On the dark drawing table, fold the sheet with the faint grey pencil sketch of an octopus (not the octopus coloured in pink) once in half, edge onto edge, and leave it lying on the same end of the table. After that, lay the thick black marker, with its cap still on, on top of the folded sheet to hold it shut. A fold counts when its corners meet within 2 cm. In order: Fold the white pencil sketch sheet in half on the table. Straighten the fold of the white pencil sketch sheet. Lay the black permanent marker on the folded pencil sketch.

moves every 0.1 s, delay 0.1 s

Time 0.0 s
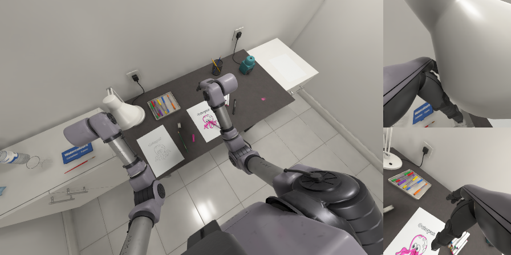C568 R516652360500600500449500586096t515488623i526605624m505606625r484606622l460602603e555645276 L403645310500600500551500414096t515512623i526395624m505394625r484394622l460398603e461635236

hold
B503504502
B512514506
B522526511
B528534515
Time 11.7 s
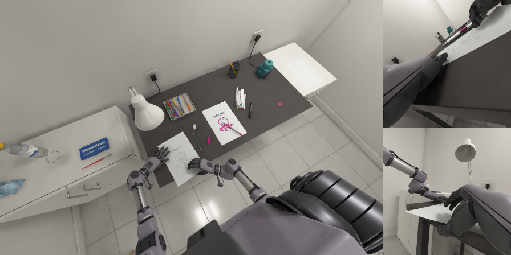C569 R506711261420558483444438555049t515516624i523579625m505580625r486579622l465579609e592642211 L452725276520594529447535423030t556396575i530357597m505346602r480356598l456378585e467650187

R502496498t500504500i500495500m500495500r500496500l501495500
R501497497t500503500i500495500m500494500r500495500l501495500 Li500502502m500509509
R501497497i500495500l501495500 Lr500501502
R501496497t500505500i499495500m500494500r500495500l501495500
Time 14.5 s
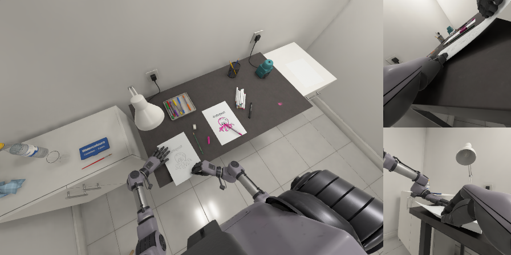C569 R508706258420558484444438555000t514540625i521550625m505550626r489548622l472548609e595639207 L452726276520594529447535423030t556396575i530357597m505346602r480355598l456378585e467650187

R501500499 Lm500509509
Lm500510510
Lr500501500
hold
R500498500497500498500 Lr500500499
R499495502494500496500 Lr500501500
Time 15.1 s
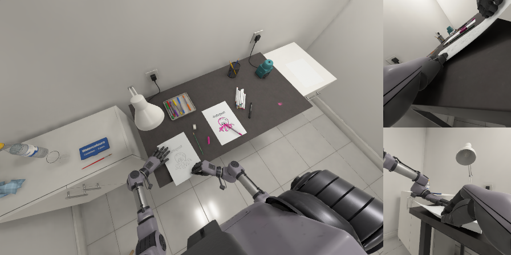C569 R508706258420558483444439555000t514540625i521550625m505550626r489548622l472548609e595640207 L452725276520594529447535423029t556396575i530357597m505347602r480356598l456378585e467650187

R497490504490500494500 Lr500501499
R497487505486500492500 Lm500510509r500501499
R496485507484500491500 Lr500499497
R496485508483500490500 L501505497i500501501r500499496
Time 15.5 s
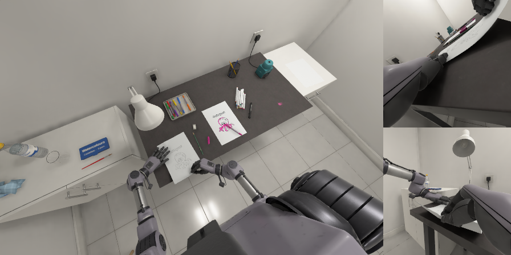C569 R506702259426562473438454564000t514540625i521550625m505549626r489547621l472548609e593638203 L452725276520593530447536423029t556396575i530357597m505347602r480356599l456378585e467650187

R495485508483500490500 Lm500510510
R495485507483501490500 Lm500509510r500498494
R495486508484501490500 Lr500499500
R495487509484500490500 Lm500510510r500501503
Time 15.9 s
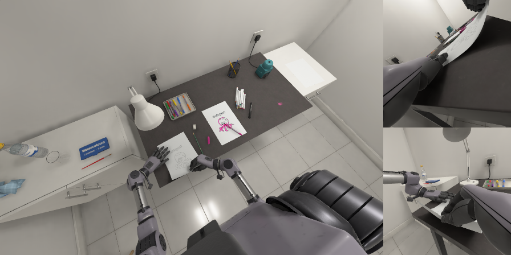C569 R505696262435563458434480572000t514540625i521550625m505549626r489547621l472548609e587639200 L452725276520594529447535423030t556396575i530357597m505346602r480354594l456378585e467650187

R494488512483500490500 Lr500504506
R492490515483500490500 Lr500501502
R490492518483500490500
R489492520484500490500
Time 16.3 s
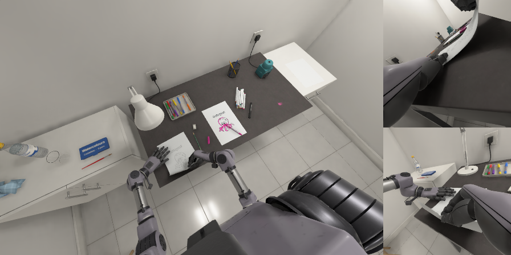C569 R502691267444560443433507574000t514540625i521550626m505549626r489547621l472548609e578642203 L452725276520594529447535423029t556396575i530357597m505347602r480355597l456378585e467650187

R489493520484500490500
R488493520483500490500
R485496525484500491500
R482500532484500491500
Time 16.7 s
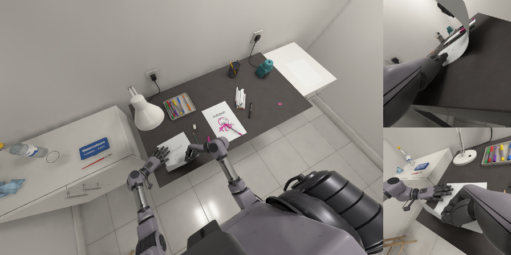C569 R497688275452552430436534569000t514540625i521550626m505549626r489547621l472548609e569647215 L452725276520594529447535423029t556396575i530357597m505347602r480355597l456378585e467650187

R478505540486500491500
R475509545488499492500
R473513545491498494500
R473517544495498497500 Lm500510510
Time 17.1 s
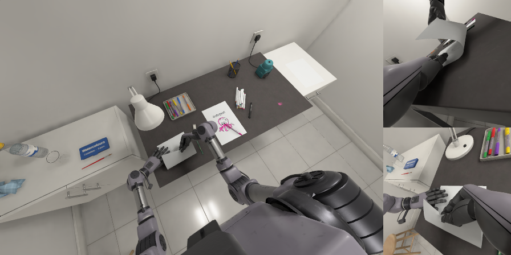C569 R488690292458542420440554559000t514540625i521550626m505549626r489547621l472548609e558650238 L452725276520594529447535423029t556396575i530357597m505347602r480355597l456378585e467650187

R474521542499497499500
R474525542502495500500 Li500501501
R481523531
R491520513
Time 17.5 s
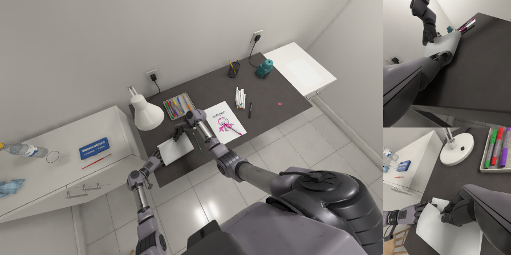C569 R476698310463540416437556554000t514540625i521550626m505549626r489547621l472548609e546643264 L452725276520594529447535423029t556396575i530357597m505347602r480355597l456378585e467650187

R500517500
R501513498
R500508500
R500506500501500500500
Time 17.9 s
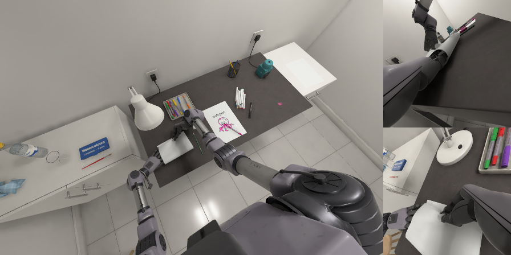C569 R475704311463541416437556555000t514540625i521550626m505549626r489547621l472548609e543640271 L452725276520594529447535423029t556396575i530357597m505347602r480355597l456378585e467650187

R501503499
hold
Li500500502
hold
hold
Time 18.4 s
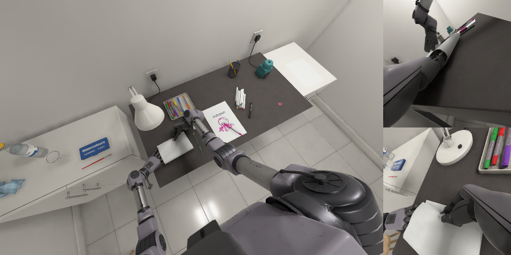C569 R475705312463542417437555555000t514540625i521550626m505549626r489547621l472546609e542639272 L452725276520594529447535423030t556396575i530357597m505347602r480355597l456378585e467650187

L501500497498501501500m500510511
L501494497499501500500
L500492497499500500500
L499494497i500499499m500505505
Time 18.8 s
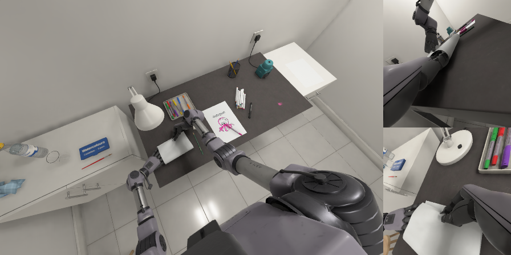C569 R476709315464542417437555555000t514540625i521550626m505549626r489547621l472546609e543643275 L453728278520593529447536423028t556396575i530358598m505350606r480355597l456378585e469654189

L494497495m500505504
R501502499 L486499491
L475499485499500501500m500501500
L465499479m500498497
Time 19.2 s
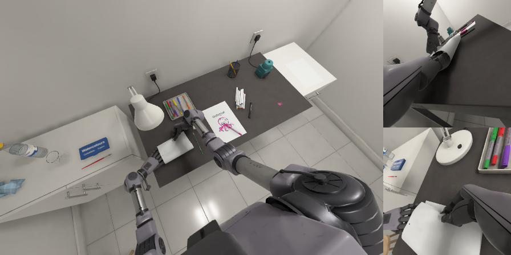C569 R476709315464542417437555555000t514540625i521550626m505549626r489547621l472546609e543643275 L450726276520594529448535422026t556396575i530357597m505355611r480355597l456378585e467654187

L460497476498501501500m500496495
L460495476498503501500m500493493
L470489482499508501500
L482482488499514501500m500496496
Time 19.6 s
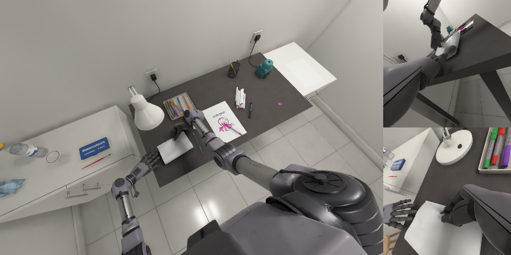C569 R476709315464542417437555555000t514540625i521550626m505549626r489547621l472546608e543643275 L435725267519595526445532423027t556396575i530357597m505351606r480355597l456378585e455652181

L491477493498517501500m500498498
L494475493498518501500
L506478495498516501500
L523482497499513501500
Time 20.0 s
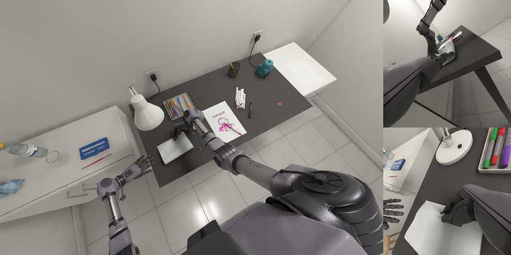C569 R476709315464542417437555555000t514540625i521550626m505549626r489547621l472546608e543643275 L429716262522595520429530436030t556396575i530357597m505347602r480355597l456378585e447650181

L533487500499509500500
L529492500499505499500
L517496501
L507498500500501500500
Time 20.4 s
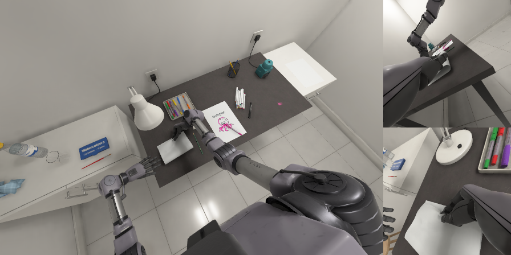C569 R476709315464542417437555555000t514540625i521550626m505549626r489547621l472545608e543643275 L439710262524596516421529446030t556396575i530357597m505347602r480355597l456378585e453651181

hold
hold
L508502504
L516504509
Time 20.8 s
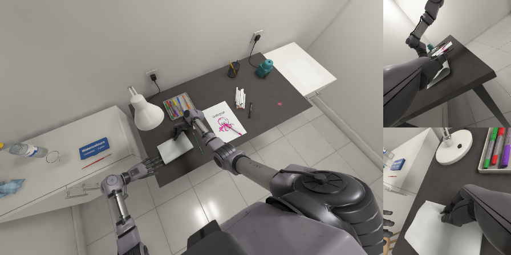C569 R476709315464542417437555555000t514540625i521550626m505549626r489547621l472545608e543643275 L441709262524596516420529447030t556396575i530357597m505347602r480355597l456378585e455652181

L528505516500501499500
L533507519
L535513519
L532519515
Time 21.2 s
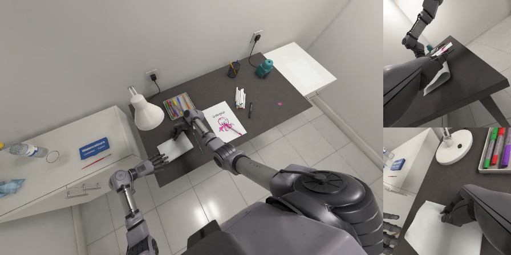C569 R476709315464542417437555555000t514540625i521550626m505549626r489547621l472545608e543643275 L451712267525596515420529448030t556396575i530357597m505347602r480355597l456378585e463653187

L521522508
L509521501
L501519497
L500518497
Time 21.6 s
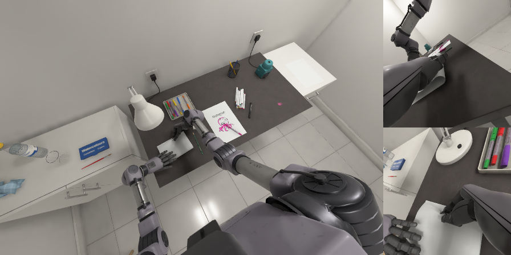C569 R476709315464542417437555555000t514540625i521550626m505549626r489547621l472545608e543643275 L460720271525596515420529448030t556396575i530357597m505347602r480355597l456378585e470653193

L501516497
L501513497
L500509498
L500507499
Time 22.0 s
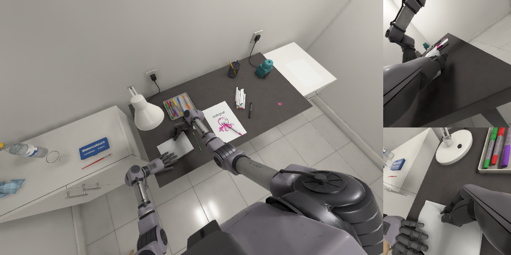C569 R476709315464542417437555555000t514540625i521550626m505549626r489547621l472545608e543643275 L461727270525596515420529448030t556396575i530357597m505347602r480355597l456378585e469653194

L500506499
hold
L500503499m500503504
Lr500502501
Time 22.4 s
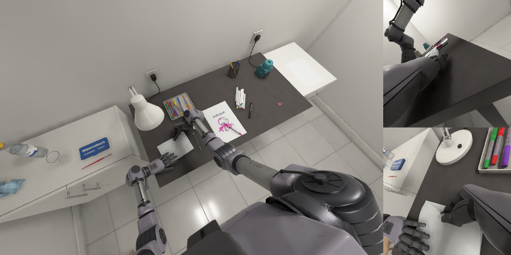C569 R475705312463542417438555555000t514540625i521550626m505549626r489547621l472545608e542639272 L460725267526595516420531449031t556396575i530356596m505344599r480354596l456378585e467649192

Lm500504505
Li500501501m500505506r500503502
L501502499499500501500
Lm500506506r500502503
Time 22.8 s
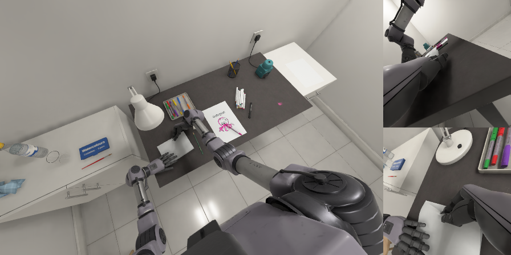C569 R475705312463542417438555555000t514540625i521550626m505549626r489547621l472545608e542639272 L460725267526595517420531449031t556396575i530356596m505344599r480355596l456378585e467649192

L501503498i500501500m500506506r500502503
L500504498m500506507
L500504498m500506507r500502503
Lm500507508
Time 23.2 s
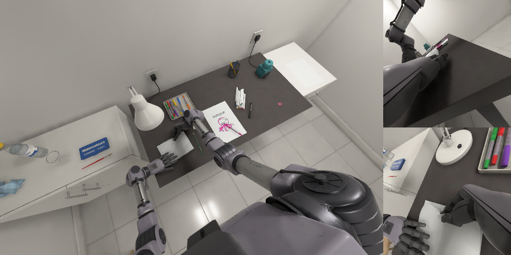C569 R475705312463542417438555555000t514540625i521550626m505549626r489547621l472545608e542639272 L460725267527595517420532449031t556396575i530357596m505345599r480355596l456378585e467649192

Li500499500r500503504
Lm500508509
Li500501501
Lm500509509r500504504
